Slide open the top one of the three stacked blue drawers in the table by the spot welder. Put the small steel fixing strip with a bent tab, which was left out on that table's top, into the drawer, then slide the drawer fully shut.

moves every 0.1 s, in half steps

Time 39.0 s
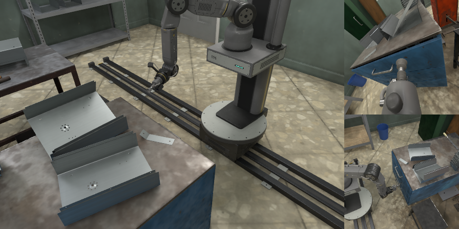C537 R464660514445517418425532558040e503565552

R448592519489520509500
R443588510488520507500
R436582496488522507500
R434562478488520507500
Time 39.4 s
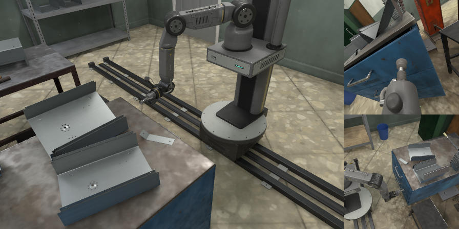C537 R449681516431505428433533566040e499590555

R438534459489516505460
R450514458492512503500
R466504469
R479498478499502498500
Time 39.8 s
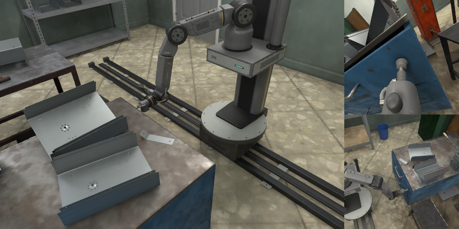C537 R440685508426500432437535569000e501602553

R485498484e499508506
R488498489e498508508
Re499502506
hold
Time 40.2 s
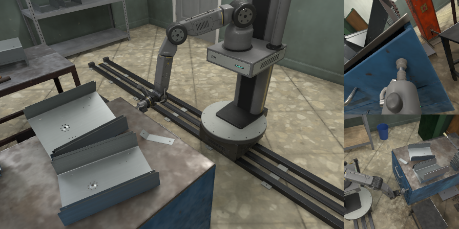C537 R438685507426500433437535569000e501602554

hold
R512500511
R529500527
R549500544
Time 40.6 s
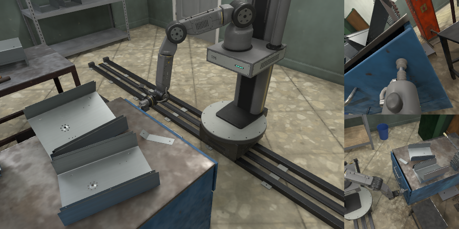C537 R441685509426500433437535569000e501601556

R562500557
R572500565500500500500e494480525
R577500569
R578502571
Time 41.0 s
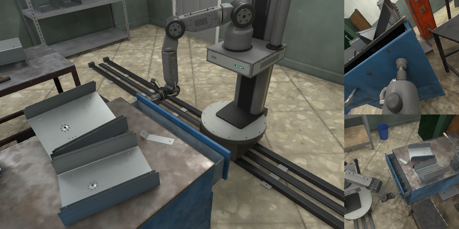C537 R457684524426500433437535569000e499597562

R578502571
R579502573e500504557
R579502573e503508564
R579504573e508512580
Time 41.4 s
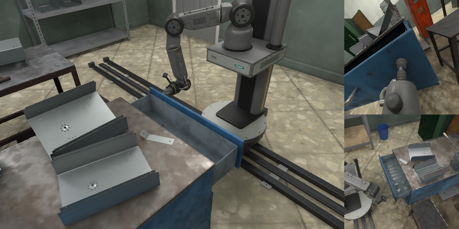C537 R474684539426500433437535569000e499597573

R579504573e515514599
R579502573e526516612
R576502571e534514609
R570502565e534516587
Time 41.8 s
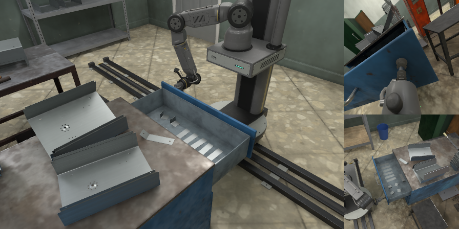C537 R490684553426500433437535569000e504600595

R559502555500500500530e534510576
R546502542e527508554
R531502530e523508540
R518502517
